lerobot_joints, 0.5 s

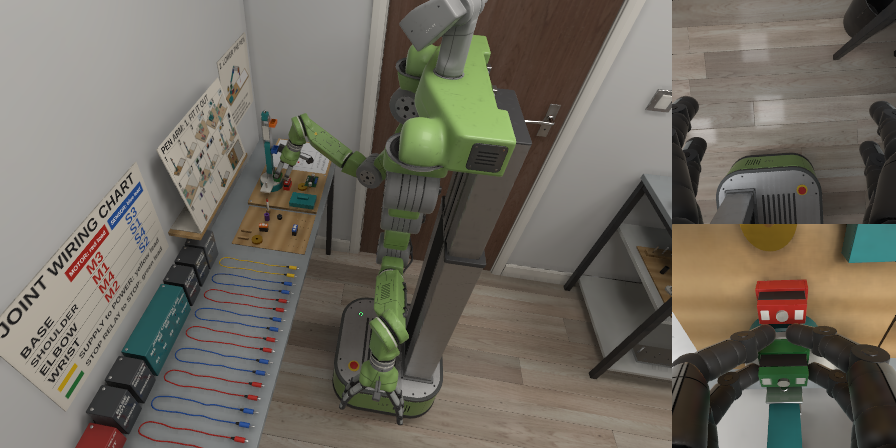R joints 22 -5 33 83 150 112 34, 536 -346 66, 35 -1 -94, 1 100 -1, 7, tips 18 -14 145, 18 9 144, -18 25 146, -18 -27 146. L joints 90 -26 7 127 148 106 -128, 88 490 22, 3 34 -94, 100 -9 0, 126, tips 18 74 147, 18 -74 147, -18 -74 147, -18 74 147. Torso joints 708. Base. Camera 157 902 1082, 8 -70 -71, -99 -16 4
{"right_j1.pos": 21.6, "right_j2.pos": -4.8, "right_j3.pos": 33.5, "right_j4.pos": 82.6, "right_j5.pos": 150.2, "right_j6.pos": 112.1, "right_j7.pos": 34.0, "right_grip.pos": 6, "right_thumb_x.pos": 18.0, "right_thumb_y.pos": -13.6, "right_thumb_z.pos": 144.7, "right_index_x.pos": 18.4, "right_index_y.pos": 9.5, "right_index_z.pos": 143.9, "right_middle_x.pos": -18.4, "right_middle_y.pos": 25.3, "right_middle_z.pos": 146.0, "right_ring_x.pos": -18.4, "right_ring_y.pos": -26.8, "right_ring_z.pos": 146.1, "left_j1.pos": 89.8, "left_j2.pos": -26.2, "left_j3.pos": 7.0, "left_j4.pos": 126.7, "left_j5.pos": 148.1, "left_j6.pos": 105.7, "left_j7.pos": -128.3, "left_grip.pos": 100, "left_thumb_x.pos": 18.4, "left_thumb_y.pos": 74.0, "left_thumb_z.pos": 146.6, "left_index_x.pos": 18.4, "left_index_y.pos": -74.1, "left_index_z.pos": 146.5, "left_middle_x.pos": -18.4, "left_middle_y.pos": -74.1, "left_middle_z.pos": 146.5, "left_ring_x.pos": -18.4, "left_ring_y.pos": 74.1, "left_ring_z.pos": 146.5, "t1.pos": 707.7, "forward.pos": 0.0, "left.pos": 0.0, "turn_left.pos": 0.0}

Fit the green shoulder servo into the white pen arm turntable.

{"right_j1.pos": 21.5, "right_j2.pos": -4.7, "right_j3.pos": 33.3, "right_j4.pos": 82.4, "right_j5.pos": 150.2, "right_j6.pos": 112.0, "right_j7.pos": 34.0, "right_grip.pos": 36, "right_thumb_x.pos": 18.0, "right_thumb_y.pos": -30.6, "right_thumb_z.pos": 146.7, "right_index_x.pos": 18.4, "right_index_y.pos": 30.5, "right_index_z.pos": 146.1, "right_middle_x.pos": -18.4, "right_middle_y.pos": 30.7, "right_middle_z.pos": 146.8, "right_ring_x.pos": -18.4, "right_ring_y.pos": -30.8, "right_ring_z.pos": 146.7, "left_j1.pos": 89.9, "left_j2.pos": -26.2, "left_j3.pos": 7.0, "left_j4.pos": 126.7, "left_j5.pos": 148.1, "left_j6.pos": 105.7, "left_j7.pos": -128.3, "left_grip.pos": 100, "left_thumb_x.pos": 18.4, "left_thumb_y.pos": 74.0, "left_thumb_z.pos": 146.6, "left_index_x.pos": 18.4, "left_index_y.pos": -74.1, "left_index_z.pos": 146.5, "left_middle_x.pos": -18.4, "left_middle_y.pos": -74.1, "left_middle_z.pos": 146.5, "left_ring_x.pos": -18.4, "left_ring_y.pos": 74.1, "left_ring_z.pos": 146.5, "t1.pos": 707.7, "forward.pos": 0.1, "left.pos": -0.1, "turn_left.pos": 0.0}
